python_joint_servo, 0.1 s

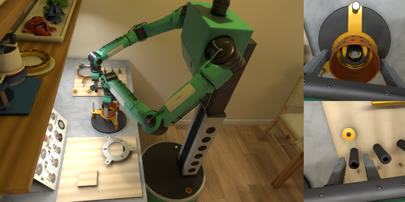R joints 46 35 -68 75 57 -76 37, 621 -266 64, 0 0 -100, 0 -100 0, 36. L joints 42 13 -67 85 42 -93 45, 538 3 106, 0 0 -100, -27 -96 0, 104. Torso joints 902. Base. Camera 562 965 1015, -21 -73 -65, -98 15 14
right.servo_j([0.811, 0.613, -1.186, 1.305, 1.002, -1.322, 0.640])
right.gripper.move(0.036)
left.servo_j([0.731, 0.222, -1.162, 1.477, 0.741, -1.615, 0.789])
left.gripper.move(0.104)
torso.move(0.902)
base.move(0.000, 0.000, 0.000)

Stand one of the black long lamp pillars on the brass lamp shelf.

left.servo_j([0.736, 0.223, -1.157, 1.491, 0.746, -1.630, 0.794])
